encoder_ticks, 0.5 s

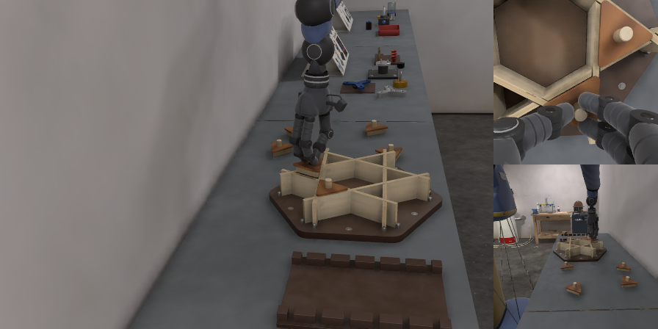R joints 91 33 -108 105 -69 -8 115, 743 -121 117, 8 5 -100, 69 72 9, 3, tips 0 -13 176, 15 12 178, -15 14 178. Torso joints 837. Camera 831 1173 669, 6 -91 -40, -100 -3 -7
3079,2424,818,3238,1265,1962,3352,3,0,-13,176,15,12,178,-15,14,178,837

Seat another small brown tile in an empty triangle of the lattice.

3065,2423,815,3229,1276,1951,3343,0,0,-11,175,15,10,177,-15,13,178,837
